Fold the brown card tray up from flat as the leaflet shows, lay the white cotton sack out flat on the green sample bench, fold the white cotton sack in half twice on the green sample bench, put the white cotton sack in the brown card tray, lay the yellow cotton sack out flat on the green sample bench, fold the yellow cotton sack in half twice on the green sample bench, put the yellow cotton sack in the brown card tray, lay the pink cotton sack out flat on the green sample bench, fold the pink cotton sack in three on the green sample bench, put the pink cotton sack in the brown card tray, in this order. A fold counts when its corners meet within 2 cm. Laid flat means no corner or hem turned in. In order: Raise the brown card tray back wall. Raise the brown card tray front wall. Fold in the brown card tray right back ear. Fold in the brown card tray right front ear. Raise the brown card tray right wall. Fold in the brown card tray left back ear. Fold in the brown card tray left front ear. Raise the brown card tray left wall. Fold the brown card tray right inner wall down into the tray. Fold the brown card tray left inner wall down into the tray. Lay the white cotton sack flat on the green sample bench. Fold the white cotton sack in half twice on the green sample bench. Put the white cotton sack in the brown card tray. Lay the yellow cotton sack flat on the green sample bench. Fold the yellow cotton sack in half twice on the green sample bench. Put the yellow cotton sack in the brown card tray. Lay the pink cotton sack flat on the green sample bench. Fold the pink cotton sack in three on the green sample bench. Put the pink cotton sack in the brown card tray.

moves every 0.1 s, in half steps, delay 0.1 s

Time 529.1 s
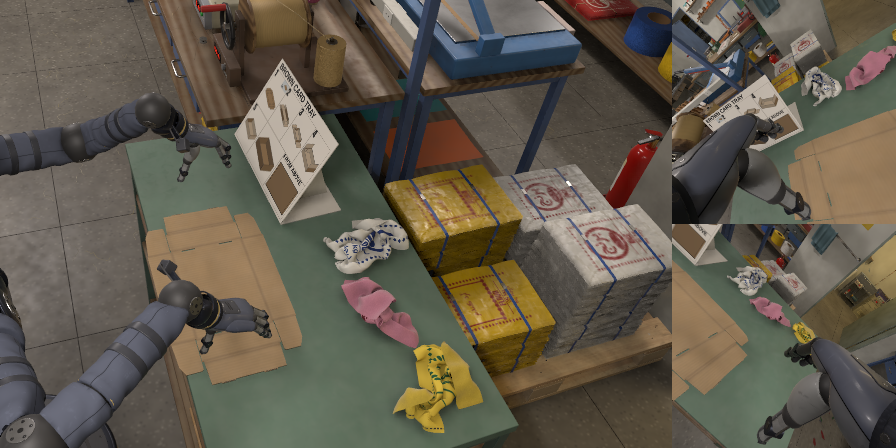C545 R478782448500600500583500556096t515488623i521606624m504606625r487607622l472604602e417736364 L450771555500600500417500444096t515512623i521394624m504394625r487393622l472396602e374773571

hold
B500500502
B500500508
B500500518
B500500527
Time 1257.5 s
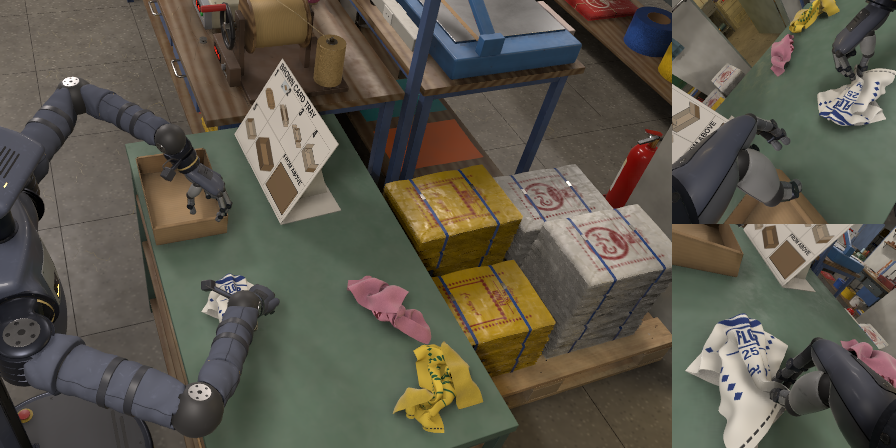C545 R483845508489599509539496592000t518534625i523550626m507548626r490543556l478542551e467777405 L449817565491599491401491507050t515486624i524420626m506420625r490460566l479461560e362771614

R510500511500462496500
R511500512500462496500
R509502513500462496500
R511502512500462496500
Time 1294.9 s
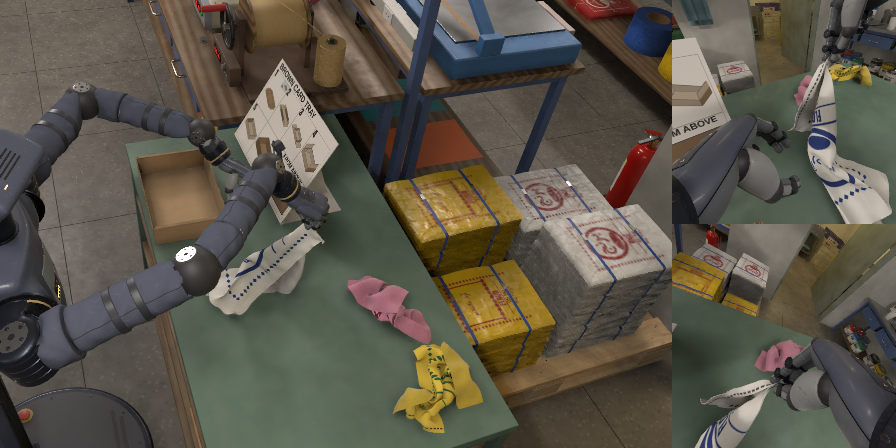C545 R514795542500600509600499502000t516543624i527551626m506544623r490543556l478542551e459750461 L473817572510582443401500484040t515481624i523426626m506426626r490460566l479461559e366774613

hold
hold
hold
hold
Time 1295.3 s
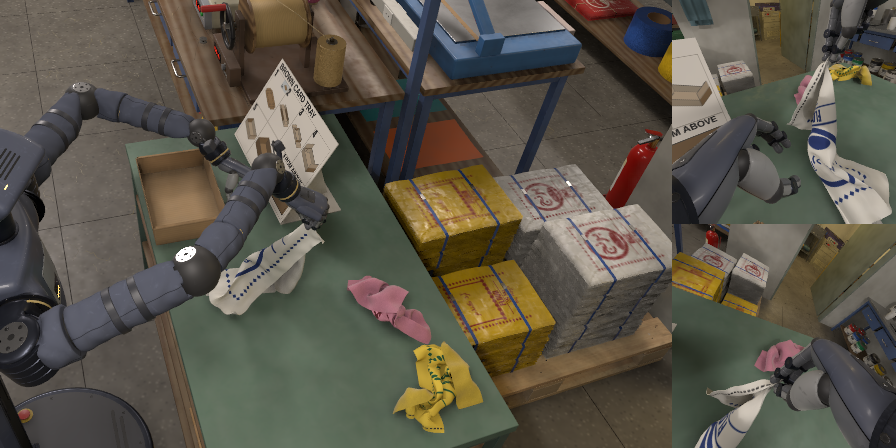C545 R514795541500600509600499502000t516543624i527551626m506544623r490543556l478542551e459750461 L473817572510582443401500484040t515481624i523426626m506426626r490460566l479461559e366774613

hold
hold
hold
hold
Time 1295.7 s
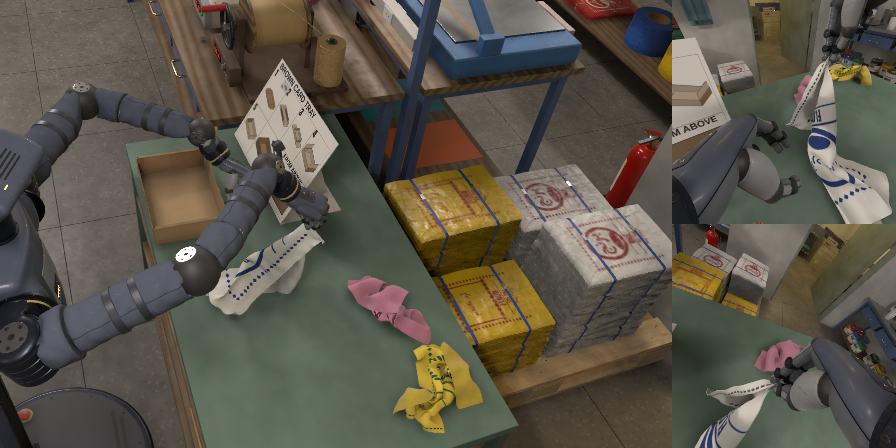C545 R514795541500600509600499502000t516543624i527551626m506544623r490543556l478542551e459750461 L473817572510582443401500484040t515481624i523426626m506426626r490460566l479461559e366774613

hold
hold
hold
hold
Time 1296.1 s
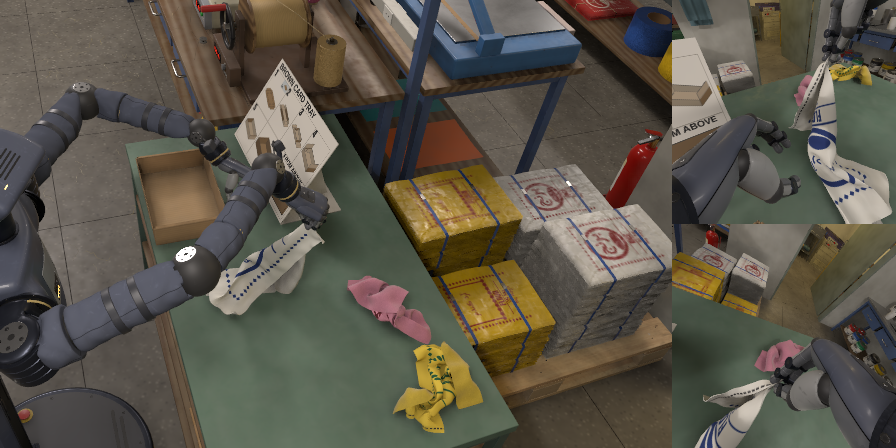C545 R514795541500600509600499502000t516543624i527551626m506544623r490543556l478542551e459750461 L473817572510582443401500484040t515481624i523426626m506426626r490460566l479461559e366774613

hold
hold
hold
hold
L520504499498500501500
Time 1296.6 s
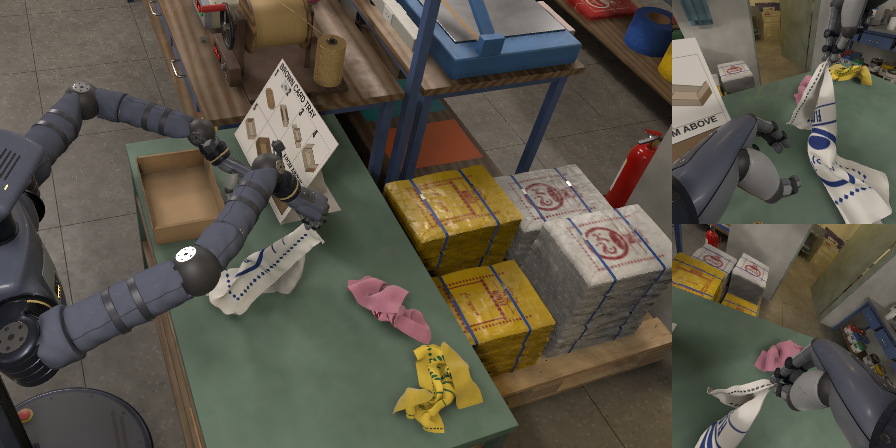C545 R514795541500600509600499502000t516543624i527551626m506544623r490543556l478542551e459750461 L473817572510582443401500484040t515481624i523426626m506426626r490460566l479461559e366774613

L545508500496500500500
L573514499496500500500
L591518498493500499500
L597518497492500497500
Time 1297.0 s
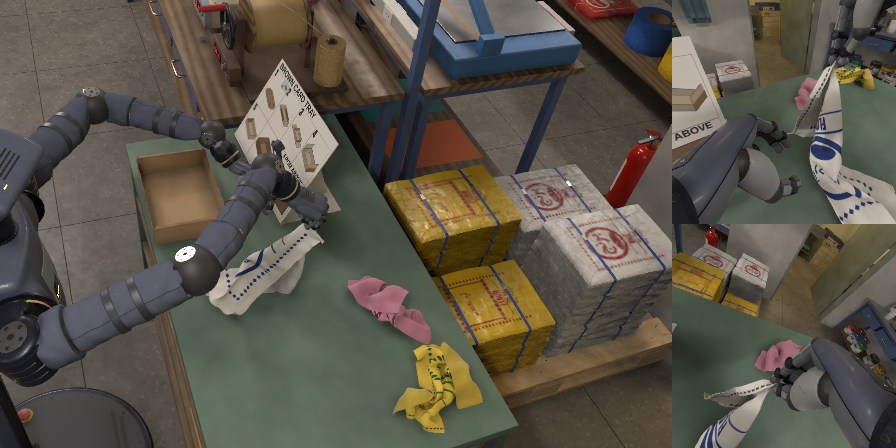C545 R514795542501600509600499502000t516543624i527551626m506544623r490543556l478542551e459750461 L482818572509580441401500484040t515481624i523426626m506426626r490460566l479461559e375776611

L595518497494500496500
L580520490495498498500
L561524483497498499500
L542524476e540508468
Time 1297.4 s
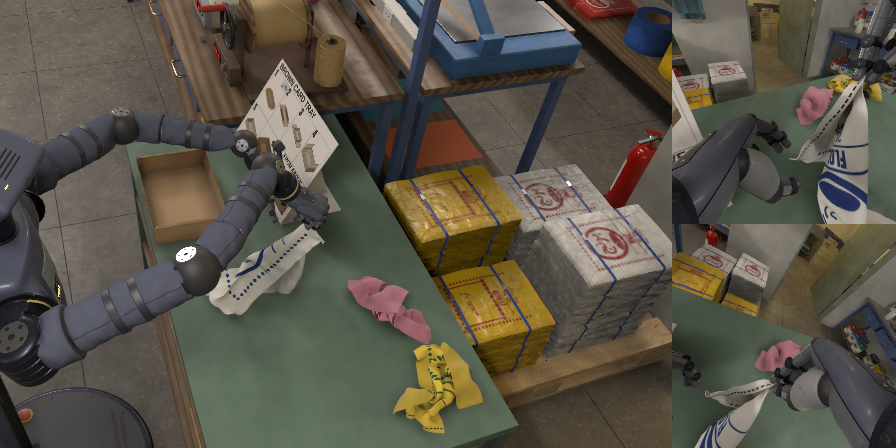C545 R514795541500600509600499502000t516543624i527551626m506544623r490543556l478542551e459750461 L500822571510577437401500485040t515481624i523426626m506426626r490460566l479461559e394783600

L528526472
L517526471
L510530470
L506530472
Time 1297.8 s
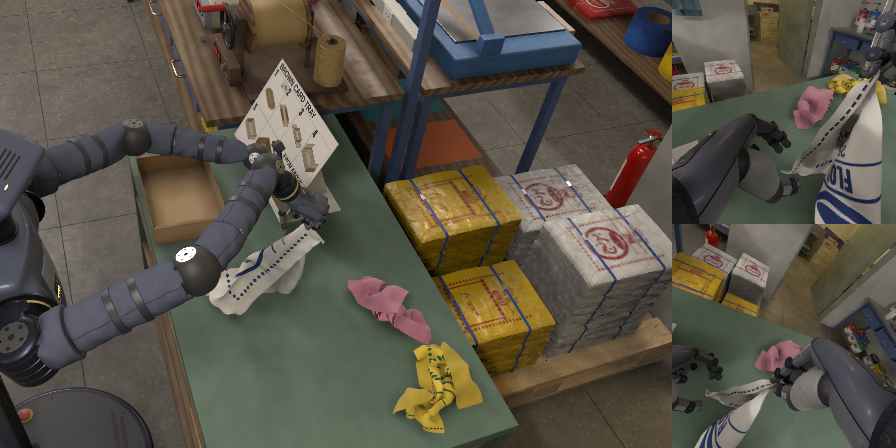C545 R514795541500600509600499502000t516543624i527551626m506544623r490543556l478542551e459750461 L509828564510577436401500484040t515481624i523426626m506426626r490460566l479461559e401785595

L504530473
L502524481
L502518486
L500510491
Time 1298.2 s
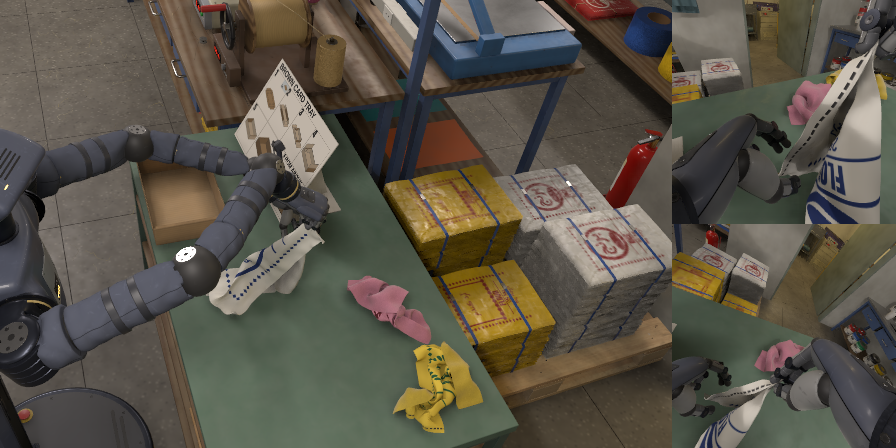C545 R514795541500600509600499502000t516543624i527551626m506544623r490543556l478542551e459750461 L510834559510577437401500484040t515481624i523426626m506426626r490460566l479461559e402788593

hold
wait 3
L500498500
hold
L500498500
